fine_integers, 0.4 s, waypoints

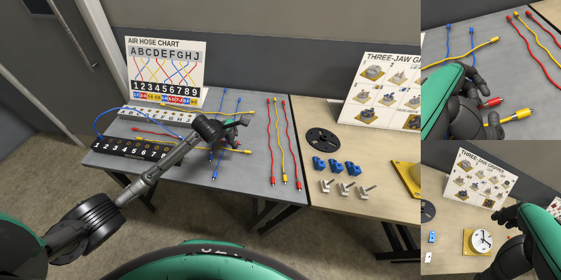R 296 -501 492, 1 0 -100, 86 -51 1, 96, tips 15 -12 123, 21 106 124, 4 106 125, -13 107 122, -28 104 102. L 495 -61 65, -1 -46 -89, -100 4 0, 14, tips 17 -26 106, 17 -67 107, 6 -44 74, -10 -40 66, -21 -39 59. Base. Head 5 48. Camera 101 7 550, 62 6 -78, 8 -100 0
29631,-50053,49171,27239,15573,162,9600,1496,-1205,12306,2110,10566,12424,396,10633,12532,-1254,10669,12162,-2814,10436,10223,49469,-6110,6473,19151,-19910,4699,1401,1715,-2643,10639,1722,-6735,10744,633,-4352,7411,-1004,-3989,6581,-2109,-3947,5912,0,0,0,835,8416

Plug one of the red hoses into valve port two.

29648,-50062,49155,27241,15574,159,9600,1492,-1200,12307,2112,10562,12425,393,10631,12533,-1256,10666,12164,-2816,10434,10224,52498,-6745,1057,19246,-19835,4720,1385,1713,-2646,10639,1724,-6782,10708,632,-4350,7369,-1009,-3980,6574,-2079,-3945,5913,-5,2,2,835,8403
